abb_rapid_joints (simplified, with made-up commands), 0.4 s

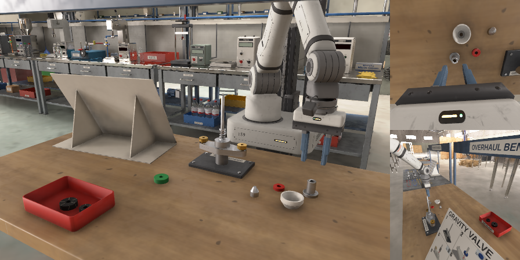R joints -34 29 103 -1 48 34, 502 292 105, 1 -1 -100, 0 -100 1, 36. Torso joints 505. Base. Camera 1275 421 420, -81 -50 -31, -52 85 -1
MoveAbsJ [-33.7,29.1,102.6,-0.7,48.1,33.9], v10, fine, tool0;
g_MoveTo 36.2;
Set_torso [505.0];
Set_base [0.0,0.0,0.0];

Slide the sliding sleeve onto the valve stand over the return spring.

MoveAbsJ [-33.7,32.1,103.7,-0.4,44.1,33.4], v100, fine, tool0;
Set_base [0.2,0.0,0.0];
